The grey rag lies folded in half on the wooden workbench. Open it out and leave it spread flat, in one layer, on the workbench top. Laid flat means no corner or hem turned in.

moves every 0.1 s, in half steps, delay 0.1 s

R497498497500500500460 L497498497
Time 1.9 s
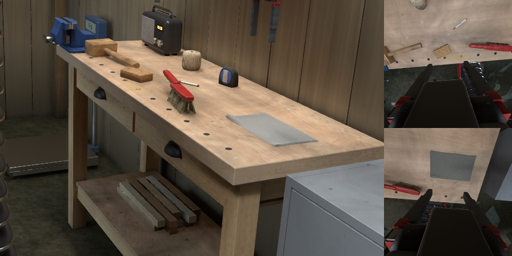C519 R553584689500600500547500412080e515516657 L469578806500600500547500412080e427516780

R504524510502504493460e500538506
R513560532505508485460e492574512 Le507494502
R521596555509512475460e484610521 Le506496500
R527614570512516469470e475616529 L500496497e506498500
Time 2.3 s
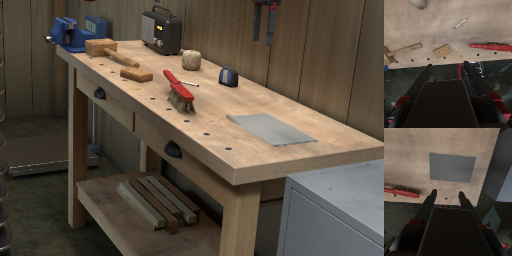C519 R554589691504600500545499411049e515520657 L469578806500600500547500412080e427516780

R528624575514518468500 Le506500500
R528626575515518467500
R528626575515518464500
R527626576515516464500 L497498497
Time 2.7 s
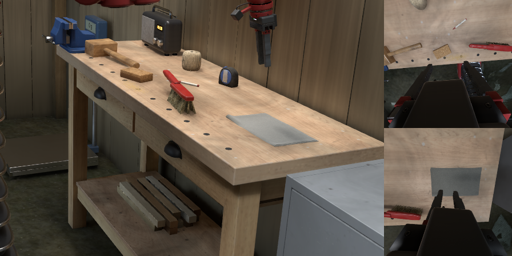C519 R559608702519598505536498407026e511535662 L469578806500600500547500412080e427516780

R528622575515516464500
R530618573515516464500
R527612567513516466500
R523604563512514469500 L499498499
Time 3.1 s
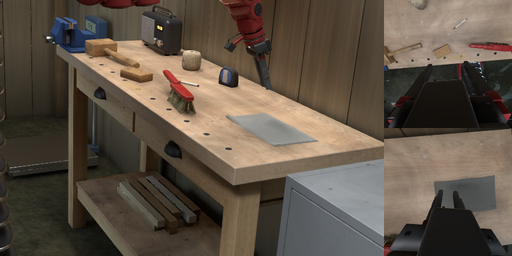C519 R564627713537593509527498404026e507545671 L469578806500600500547500412080e427516780

R517578550509510475500e484566559
R506550530e490544536
R501522513505502490500
hold
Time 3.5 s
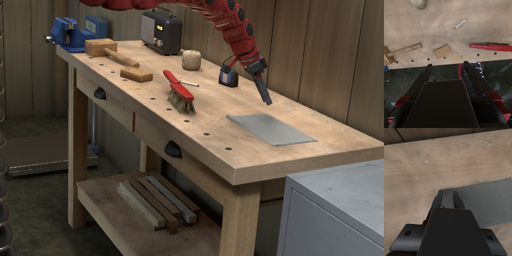C519 R567639721547588510522500402026e505555680 L469578806500600500547500412080e427516780

hold
hold
hold
hold
R497498497
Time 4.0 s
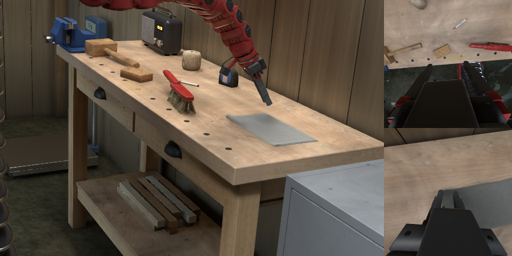C519 R567640721549587511522500402026e504555681 L469578806500600500547500412080e427516780

R497496494
hold
hold
R497496497
hold
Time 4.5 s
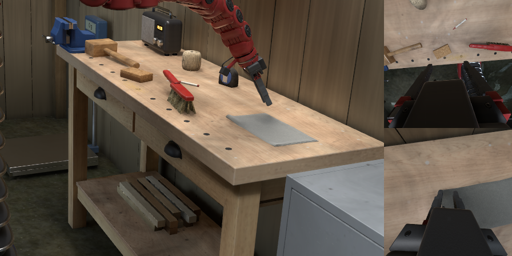C519 R567640721549587511522500402026e504555681 L469578806500600500547500412080e427516780

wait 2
R493526493
R489554488
R489564488
R493554493
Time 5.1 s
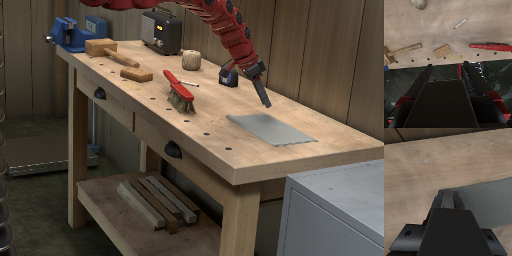C519 R566642720549587511521500402026e504557680 L469578806500600500547500412080e427516780

R497532494
hold
hold
hold
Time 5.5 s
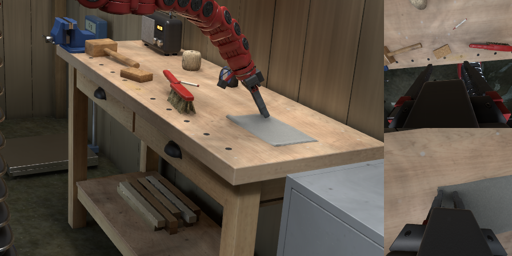C519 R566649720549587511521500402026e504562680 L469578806500600500547500412080e427516780

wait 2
R496504496
R496502496499500501490
R496502496499500501490
R496504496499500501490
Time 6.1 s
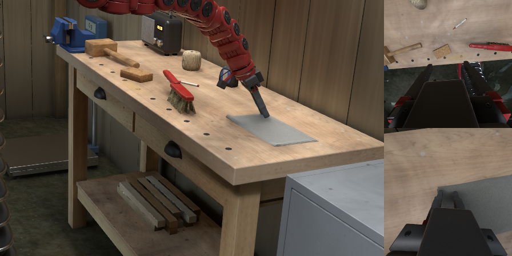C519 R566649720549586511522501402026e504563680 L469578806500600500547500412080e427516780

R496504496499500501490
R497504494499500501492
hold
hold
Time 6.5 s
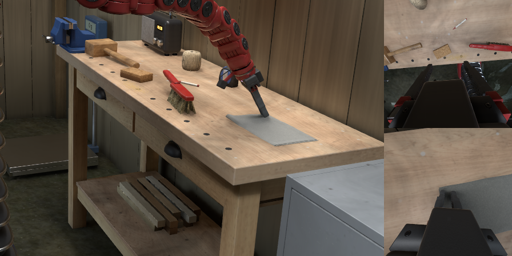C519 R566649720549586511522500402016e504563680 L469578806500600500547500412080e427516780

R497504494499500501497
hold
R496504496500500500506
hold
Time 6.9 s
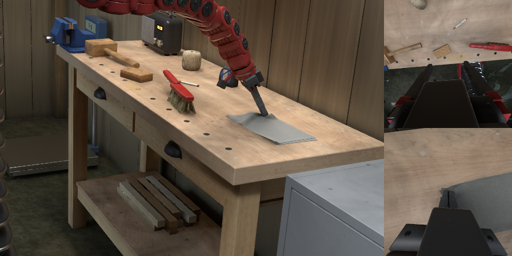C519 R566649720549586511522500402002e504563680 L469578806500600500547500412080e427516780

hold
hold
hold
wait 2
R497494497
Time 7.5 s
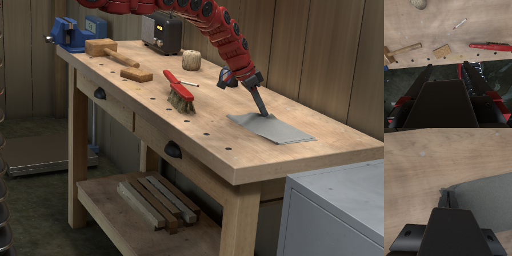C519 R566649720550586511522500402005e504563680 L469578806500600500547500412080e427516780

R496484496
R496470493
R495462488
R496464487
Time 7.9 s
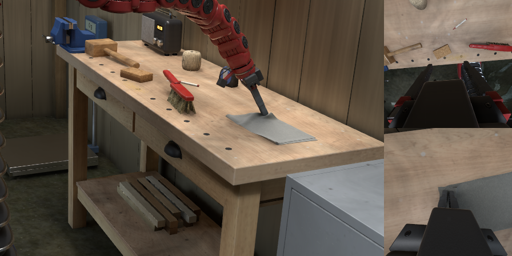C519 R565647719549586511522500402006e504561680 L469578806500600500547500412080e427516780

hold
hold
hold
hold
